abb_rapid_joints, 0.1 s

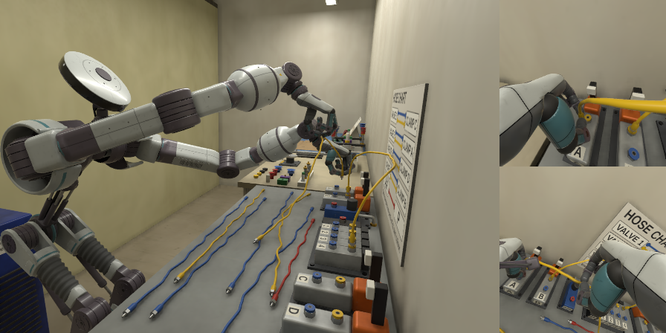R joints 145 -10 -85 46 66 -84 61, 922 266 289, 8 0 -100, 99 -9 8, 0, tips 24 49 134, 28 67 136, 9 56 79. L joints 100 40 -30 71 42 -78 51, 1004 436 109, 23 -34 -91, -83 -56 0, 0, tips 24 -42 133, 27 -69 135, 9 -56 79. Torso joints 280. Base. Camera 1027 -892 433, -30 93 -22, 95 32 1
T_ROB_R: MoveAbsJ [144.8,-10.1,-84.7,46.4,65.6,-84.0,61.2], vmax, fine, tool0;
T_ROB_R: g_MoveTo 0.0;
T_ROB_R: Set_thumb [24.5,48.5,133.8];
T_ROB_R: Set_index [28.1,67.1,136.4];
T_ROB_R: Set_middle [8.7,55.9,78.6];
T_ROB_L: MoveAbsJ [100.5,39.9,-30.0,71.1,41.9,-77.8,51.1], vmax, fine, tool0;
T_ROB_L: g_MoveTo 0.0;
T_ROB_L: Set_thumb [24.2,-42.4,132.7];
T_ROB_L: Set_index [27.5,-69.4,135.2];
T_ROB_L: Set_middle [8.9,-56.2,78.8];
Set_torso [279.7];
Set_base [0.0,0.0,0.0];

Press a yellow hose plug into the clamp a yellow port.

T_ROB_R: MoveAbsJ [143.9,-11.1,-84.7,43.2,64.8,-82.3,59.5], vmax, fine, tool0;
T_ROB_R: Set_thumb [25.0,56.5,129.7];
T_ROB_R: Set_index [29.4,58.7,131.7];
T_ROB_R: Set_middle [8.7,55.7,78.3];
T_ROB_L: MoveAbsJ [102.1,37.9,-30.7,66.6,40.8,-75.9,49.5], vmax, fine, tool0;
T_ROB_L: Set_thumb [26.6,-52.6,128.5];
T_ROB_L: Set_index [29.3,-59.6,129.9];
T_ROB_L: Set_middle [8.9,-56.2,78.7];
